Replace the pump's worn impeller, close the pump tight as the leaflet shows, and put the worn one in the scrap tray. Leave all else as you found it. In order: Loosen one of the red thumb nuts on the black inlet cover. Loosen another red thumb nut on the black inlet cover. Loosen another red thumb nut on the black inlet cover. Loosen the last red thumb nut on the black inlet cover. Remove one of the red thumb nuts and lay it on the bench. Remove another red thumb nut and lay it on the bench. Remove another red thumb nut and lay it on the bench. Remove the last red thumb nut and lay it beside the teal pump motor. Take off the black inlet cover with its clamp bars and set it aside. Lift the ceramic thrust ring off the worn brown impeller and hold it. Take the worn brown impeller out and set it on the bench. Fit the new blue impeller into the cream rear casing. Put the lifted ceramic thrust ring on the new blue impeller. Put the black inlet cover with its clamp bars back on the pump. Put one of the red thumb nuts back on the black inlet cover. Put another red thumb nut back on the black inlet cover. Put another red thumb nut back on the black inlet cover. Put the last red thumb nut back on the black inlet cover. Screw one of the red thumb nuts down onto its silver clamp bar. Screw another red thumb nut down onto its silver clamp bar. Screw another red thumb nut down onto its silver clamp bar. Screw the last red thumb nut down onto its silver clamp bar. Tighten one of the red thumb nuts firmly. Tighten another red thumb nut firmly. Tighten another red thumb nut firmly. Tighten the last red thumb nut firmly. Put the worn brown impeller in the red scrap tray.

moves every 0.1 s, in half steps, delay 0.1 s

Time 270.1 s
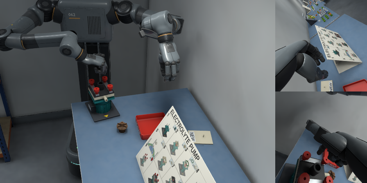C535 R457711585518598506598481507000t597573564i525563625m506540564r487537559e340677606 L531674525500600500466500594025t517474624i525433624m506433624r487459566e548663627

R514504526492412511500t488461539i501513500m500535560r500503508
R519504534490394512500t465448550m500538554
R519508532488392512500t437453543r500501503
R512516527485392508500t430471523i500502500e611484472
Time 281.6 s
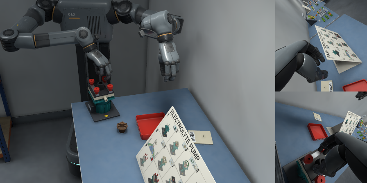C535 R459714587499600500584501445041t517518623i526575624m506576624r487540566e348674601 L530673524500600500466500594025t517474624i525433624m506433624r487459566e548662627

R491498467502414498500
R491496467502414498500
R491498467502412498500
R491498467502406498500
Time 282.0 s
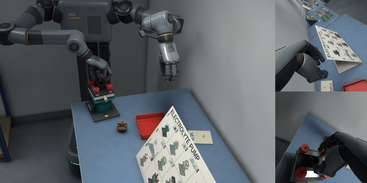C535 R456714580499600499599501516041t517518623i526575624m506576624r487540566e350668600 L531674525500600500466500594025t517474624i525433624m506433624r487459566e548662627

R491500467502400498500
R491502467502398500500
R491508467502398500500e608490480
R491512469500398500500e611480488
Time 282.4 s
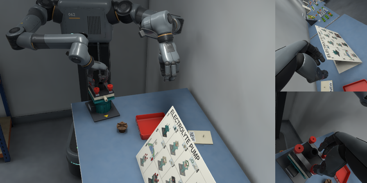C535 R454714573500600500569500573041t517518623i526575624m506576624r487540566e363670596 L530674524500600500466500594025t517474624i525433624m506433624r487459566e548662627

R493512477500418502500e594484496
R497506490500458502500
R498502498498488502500
R496500501498498502500
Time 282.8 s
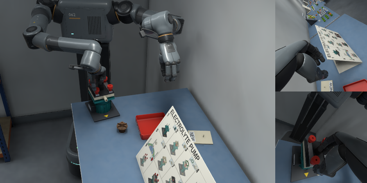C535 R453716568501600501519499598041t517518623i526575624m506576624r487540566e381667594 L531674525500600500466500594025t517474624i525433624m506433624r487459566e548663627

hold
hold
R500512498t500505500i500496500m500495500
R499524496
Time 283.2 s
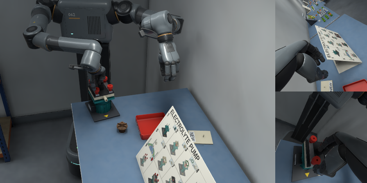C535 R453716568500600500518500598041t517518623i526575624m506576624r487540566e382667594 L530674525500600500466500594025t517474624i525433624m506433624r487459566e548663627

R498526498i500496500m500495500
R498518500t500504500i500496500m500495500
R498510500i500496500m500495500
Rt500503500i500496500m500495500
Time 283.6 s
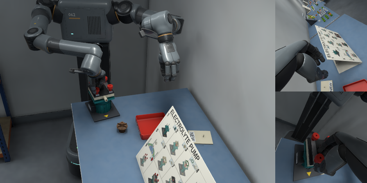C535 R452721567500600500518500598031t517523623i526571624m506570624r487540566e382670595 L531674524500600500466500594025t517474624i525433624m506433624r487459566e548663627

R500500500500498500500t500503500i500496500m500498500
Rt500504500i500496500m500501500
Ri500496500
Rt500504500i500501500
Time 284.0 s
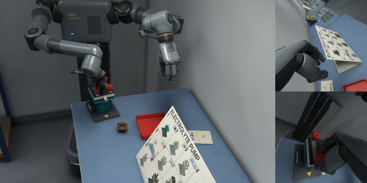C535 R452721568500600500517500599023t517527623i525566624m506567625r487540566e382670595 L531674525500600500466500594025t517474624i525433624m506433624r487459566e548663627

Rt500504500
hold
Rt500499500m500499500
Rt500509497i500495499m500494498r500500499
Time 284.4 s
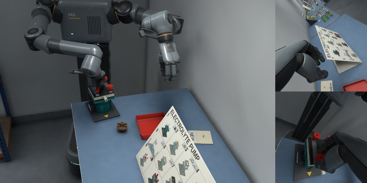C535 R452721567500600500517500598021t517530624i525567624m506568625r487540566e382670595 L531674524500600500466500594025t517474624i525433624m506433624r487459566e548663627

Rt501517495i499490498m500490497r500500497
Rt502523492i499488497m500488496
Rm500489496r500500497
Rt502523491i499488496m500488495r500500497
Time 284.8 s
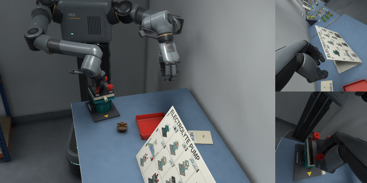C535 R452721567500600500517500598018t517532623i525565624m506566624r487540564e382670595 L530674524500600500466500594025t517474624i525433624m506433624r487459566e548663627

hold
Rt502524491r500500497
Rr500500497
R500498502500512500500
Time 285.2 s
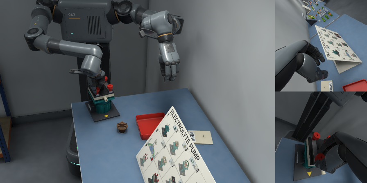C535 R452721567500600500517500598017t517532623i525565624m506566624r487540561e382670595 L530674524500600500466500594025t517474624i525433624m506433624r487459566e548663627

R500498502500532500500
R502500502500554500500r500501498
R502500502500574500500e426500503
R502500502500584500500
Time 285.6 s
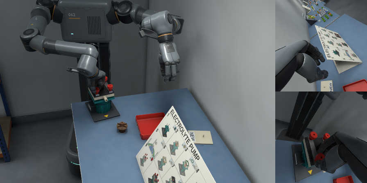C535 R452721568500600500539500592017t517532623i525565624m506567624r487540558e375671595 L530674524500600500466500594025t517474624i525433624m506433624r487459566e548663627

R504500501500588500500r500502499
R504500501500588500500
R504500501500588500500
R506500499500588500500 L504500499
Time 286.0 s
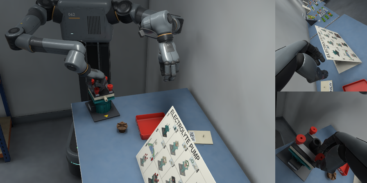C535 R452721568499600500587501549017t516531623i525564624m506566624r486542556e357671598 L530673525500600500466500594025t517474624i525433624m506433624r487459566e548663627

R504500499498588500500
R504500497498588500500 L502502500
R504500497500588500500t505525490i499490497
R504500497500588500500
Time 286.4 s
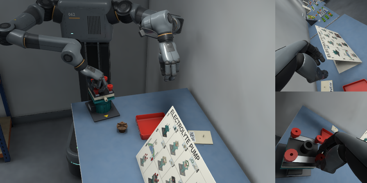C535 R452721569499600500599501486017t516531623i525563624m506566624r486543556e345667602 L530673525500600500466500594025t517474624i525433624m506433624r487459566e548663627

R503500495500588500500
R503500495498588500500
R501500496498588502500e536524487
R501500496498566502500
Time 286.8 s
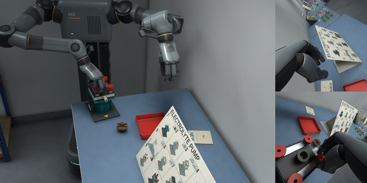C535 R453721569500600501570500429017t516531623i525563624m506566624r486543556e346671602 L531674525500600500466500594025t517474624i525433624m506433624r487459566e548663627

R499500496498532500500
hold
Rt508526490
Rt508525491i499492498
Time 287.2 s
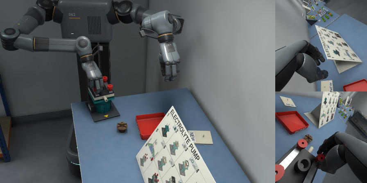C535 R454721569501600500546499411017t514531623i525562624m506567624r486543556e350673600 L531674525500600500466500594025t517474624i525433624m506433624r487459566e548663627

R497500496500500502500t504512497i500496499m500494498
R497500496500498502500t499500500i500500499m500500501
R497500496500496502500t499499500i500501500m500501500
R497500496500496502500t500499500i500502500m500502500
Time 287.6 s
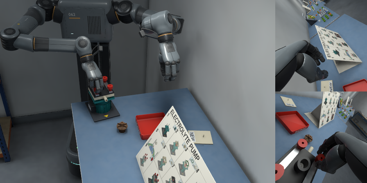C535 R454721569500600499548499412020t514529623i525564624m506568625r486543556e350673600 L531674525500600500466500594025t517474624i525433624m506433624r487459566e548663627

R498500498502496502500t500499499i500502500m500502499
R498500498502496500500t500498500i500503500m500504500
R498500498500496500500t501492500i501508500m500506500r500498504
Rt502491500i501508501m500504500r500497506
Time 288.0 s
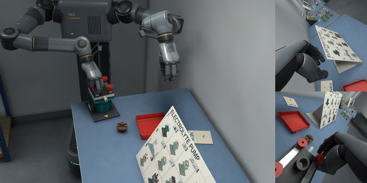C535 R453721568500600500550500414025t514527623i525566624m506570624r486543556e349673601 L531674525500600500466500594025t517474624i525433624m506433624r487459566e548663627

Rt502494500i500505501m500501500r500498508
Rt501499500
Rt501501500r500500504
hold
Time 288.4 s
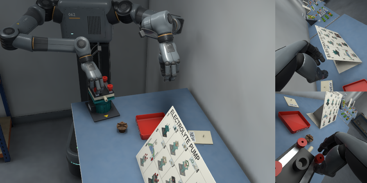C535 R453721568500600500551500414037t516519623i526573625m506573624r487540564e349672601 L531674525500600500466500594025t517474624i525433624m506433624r487459566e548663627

R500500502500496500500t501501500i500499500r500500502
R502500500500482500500t501508499i500496499m500497499r500501500
R500502500500464500500t500502500i500499500m500499500r500500501
R498500500500444498500t500508499i500495499m500496499r500500499e477476507
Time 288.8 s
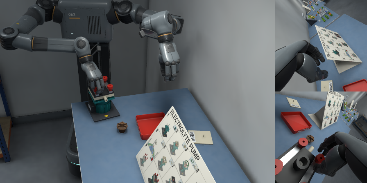C535 R453721568500600500556500417034t517522623i526572625m506572624r487540566e349672601 L531674525500600500466500594025t517474624i525433624m506433624r487459566e548663627

R498500500502432498500t499497501i500501501m500500501r500500501
R498498498502428498500i500501500
R498498498500434498500
R500498500500460498500t500498500m500501500
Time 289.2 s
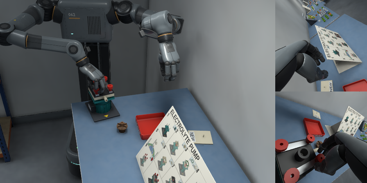C535 R453721568500600500591500458032t517523624i526571625m506571625r487541567e344665602 L530674525500600500466500594025t517474624i525433624m506433624r487459566e548663627

hold
hold
L498498500
Rt500504500i500497500m500496500
